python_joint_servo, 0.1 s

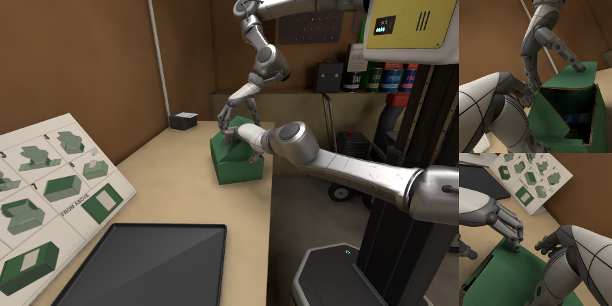R joints 72 61 -118 136 9 -70 119, 483 -185 1014, -3 0 -100, 100 2 -3, 104, tips 9 -11 133, 25 112 135, 6 113 135, -11 113 132. L joints 25 29 -69 99 -22 -11 68, 499 -101 969, 20 -58 -79, -51 62 -59, 74, tips 11 -5 134, 25 -94 135, 6 -96 135, -11 -97 131. Torso joints 912. Camera 636 527 1263, -14 -89 -43, -98 17 -4
right.servo_j([1.258, 1.061, -2.053, 2.374, 0.164, -1.225, 2.086])
right.gripper.move(0.104)
right.move_thumb(0.009, -0.011, 0.133)
right.move_index(0.025, 0.112, 0.135)
right.move_middle(0.006, 0.113, 0.135)
right.move_ring(-0.011, 0.113, 0.132)
left.servo_j([0.439, 0.510, -1.212, 1.732, -0.390, -0.199, 1.194])
left.gripper.move(0.074)
left.move_thumb(0.011, -0.005, 0.134)
left.move_index(0.025, -0.094, 0.135)
left.move_middle(0.006, -0.096, 0.135)
left.move_ring(-0.011, -0.097, 0.131)
torso.move(0.912)

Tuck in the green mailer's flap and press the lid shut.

right.servo_j([1.237, 1.056, -2.053, 2.359, 0.130, -1.229, 2.093])
right.move_thumb(0.009, -0.010, 0.133)
right.move_index(0.025, 0.112, 0.134)
right.move_ring(-0.011, 0.112, 0.132)
left.servo_j([0.437, 0.510, -1.212, 1.734, -0.391, -0.199, 1.193])
left.gripper.move(0.073)
left.move_index(0.024, -0.093, 0.136)
left.move_middle(0.006, -0.097, 0.135)
